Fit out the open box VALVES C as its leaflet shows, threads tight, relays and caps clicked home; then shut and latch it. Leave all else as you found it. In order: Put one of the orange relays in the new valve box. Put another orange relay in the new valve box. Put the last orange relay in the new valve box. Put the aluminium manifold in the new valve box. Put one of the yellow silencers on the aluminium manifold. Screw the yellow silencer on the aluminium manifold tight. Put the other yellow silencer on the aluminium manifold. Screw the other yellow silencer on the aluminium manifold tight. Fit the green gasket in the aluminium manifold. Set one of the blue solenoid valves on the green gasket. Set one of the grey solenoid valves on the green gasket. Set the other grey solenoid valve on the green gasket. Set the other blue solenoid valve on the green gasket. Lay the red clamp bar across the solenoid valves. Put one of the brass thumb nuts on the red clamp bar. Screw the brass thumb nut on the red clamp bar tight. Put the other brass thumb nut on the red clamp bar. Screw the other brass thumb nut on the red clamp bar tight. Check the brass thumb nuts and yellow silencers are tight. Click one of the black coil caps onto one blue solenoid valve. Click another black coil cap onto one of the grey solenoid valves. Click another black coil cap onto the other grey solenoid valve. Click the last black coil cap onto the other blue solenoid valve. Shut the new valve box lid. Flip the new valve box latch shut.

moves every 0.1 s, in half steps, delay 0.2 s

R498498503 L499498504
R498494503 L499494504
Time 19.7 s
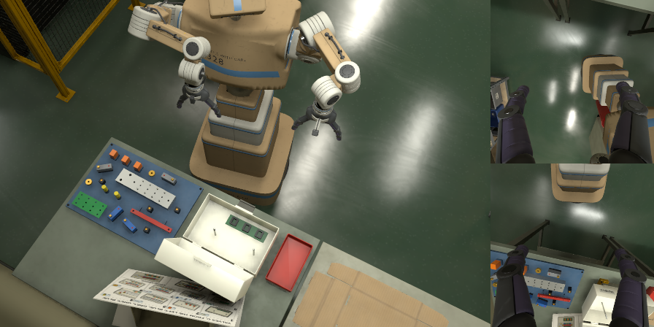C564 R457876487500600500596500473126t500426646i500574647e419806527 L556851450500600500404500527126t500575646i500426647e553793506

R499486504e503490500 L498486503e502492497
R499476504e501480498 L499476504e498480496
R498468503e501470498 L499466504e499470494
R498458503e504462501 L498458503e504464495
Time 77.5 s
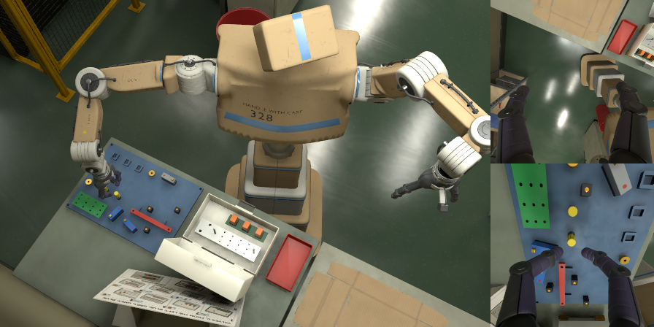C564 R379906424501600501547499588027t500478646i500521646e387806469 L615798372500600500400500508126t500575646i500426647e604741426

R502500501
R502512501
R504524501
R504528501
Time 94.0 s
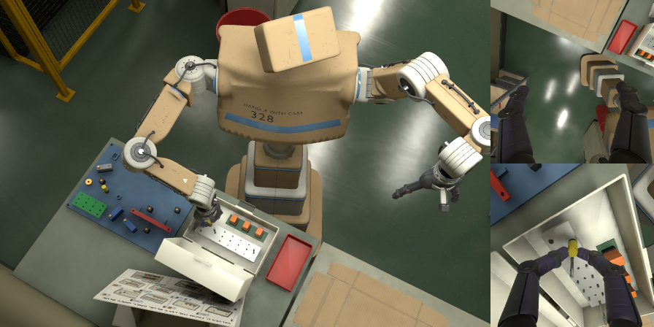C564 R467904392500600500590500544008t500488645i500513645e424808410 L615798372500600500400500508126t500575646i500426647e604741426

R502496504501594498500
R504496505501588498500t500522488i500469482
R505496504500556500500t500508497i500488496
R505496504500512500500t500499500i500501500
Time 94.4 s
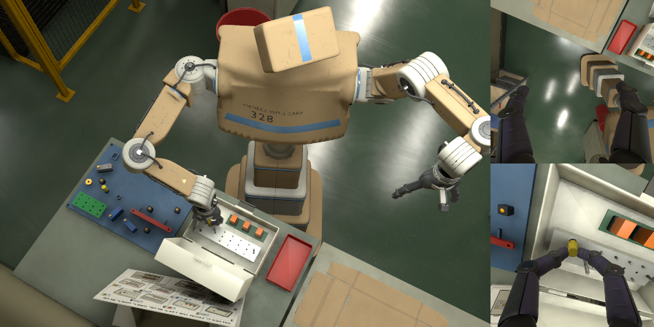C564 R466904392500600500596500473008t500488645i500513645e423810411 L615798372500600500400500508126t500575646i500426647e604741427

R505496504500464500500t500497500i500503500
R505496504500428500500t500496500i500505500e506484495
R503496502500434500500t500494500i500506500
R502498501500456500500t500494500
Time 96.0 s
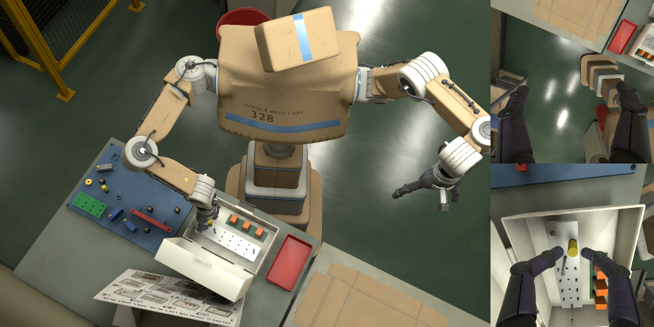C564 R467904392500600500551500586025t500479646i500521646e425805409 L615798372500600500400500508126t500575646i500426647e604741426

R499498502500446500500t500504500i500496500
Rt500504500i500496500
Rt500504500i500496500
Rt500504500i500501500
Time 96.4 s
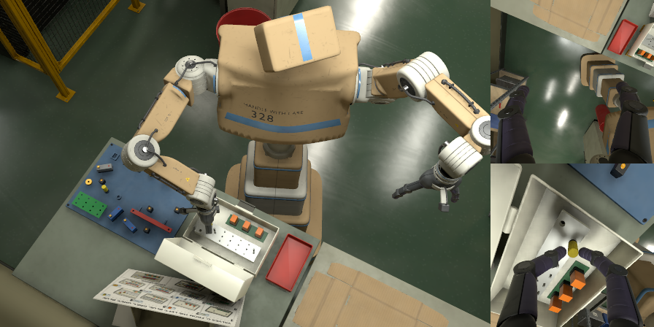C564 R467904392500600500494500600017t500484646i500517646e427802409 L615798372500600500400500508126t500575646i500426647e604741426

R500496503500506500500t500506498i500490497
R500498503500540500500t500517492i500473487
R500498503500576500500t500526484i500459474
R499498502500590500500t500528483i500459472
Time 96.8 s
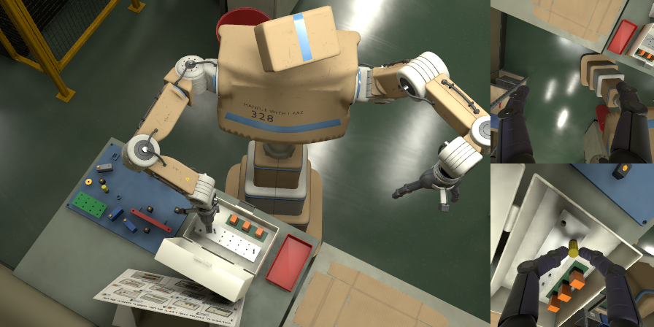C564 R467904392500600500495500600013t500487646i500516647e426802409 L615798372500600500400500508126t500575646i500426647e604741426

R499496502500592500500i500460473e496508502
R500496503499594502500t500527484i500460474
R500496503499594502500
R500496503500594500500
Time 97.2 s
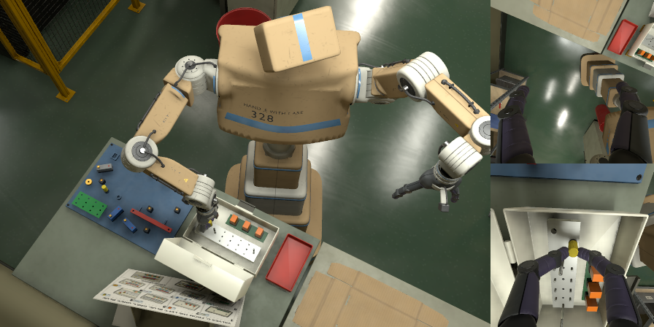C564 R467904392500600500555500584009t500488645i500513646e425805410 L615798372500600500400500508126t500575646i500426647e604741426

R502496504500594500500
R502496504500594500500e499510502
R502496504500594500500
R503496502500596500500i500461475
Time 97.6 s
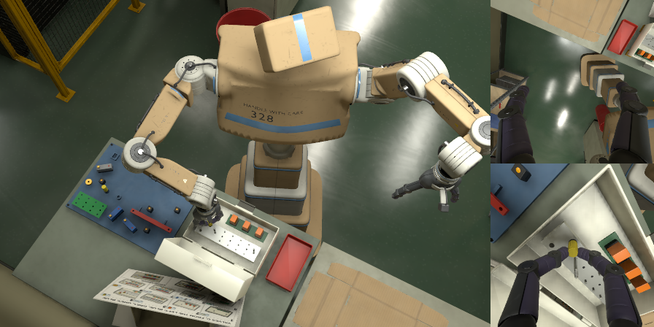C564 R466904392499600500596501527008t500488645i500513646e424809410 L615798372500600500400500508126t500575646i500426647e604741426

R503496502500590500500t500521489i500469483
R505496504500554500500t500507497i500489496
R505496504498514499500t500499500i500501500
R503496502498464499500t500497500i500503500e502488497
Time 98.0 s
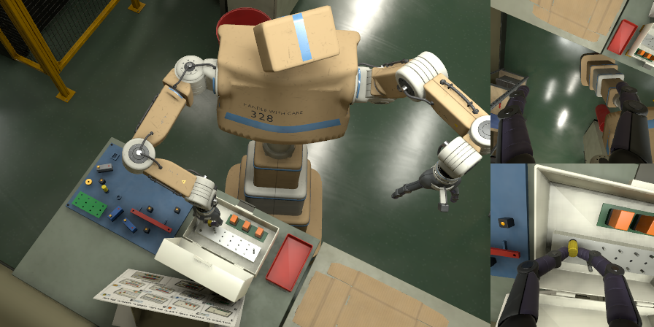C564 R466905392499600500591501458009t500488645i500513646e423811411 L615798372500600500400500508126t500575646i500426647e604740426

R503498502500428500500t500496500i500505500
R503496502500432500500t500494500i500506500
R500496503500456500500t500494500
R498498503500466500500
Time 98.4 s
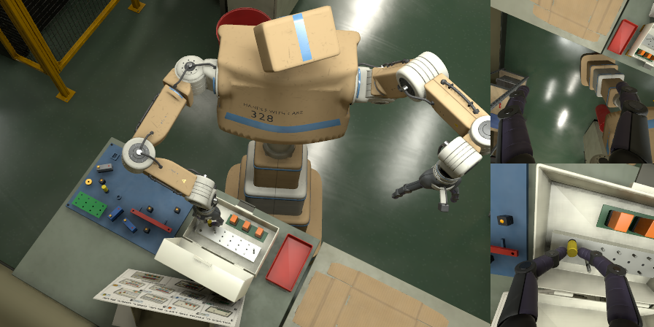C564 R467904392500600500597500476016t500484646i500516646e424810411 L615798372500600500400500508126t500575646i500426647e604741426

R499498502500468500500t500499500
R499498502500470500500
R500498503500464500500
R500498503500442500500
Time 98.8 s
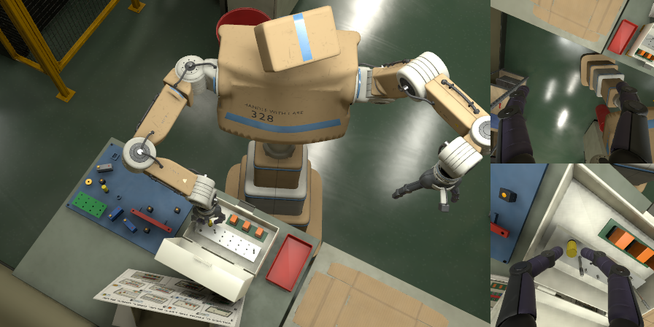C564 R467904392500600500600500506026t500478646i500521646e424809410 L615798372500600500400500508126t500575646i500426647e604741426

R500498503500418500500e505484496
R500496503500408500500
R500496503500406500500
R499498502500406500500
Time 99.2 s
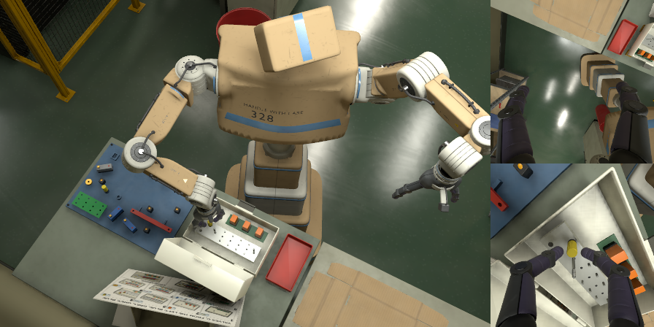C564 R467905392500600500588500548025t500479646i500521646e425807410 L615798372500600500400500508126t500575646i500426647e604741426

R499498502500408500500t500504500i500496500
R498498503500404500500e508482493
R500496503498412499500t500504500i500496500
R500496503498446499500t500504500i500496500
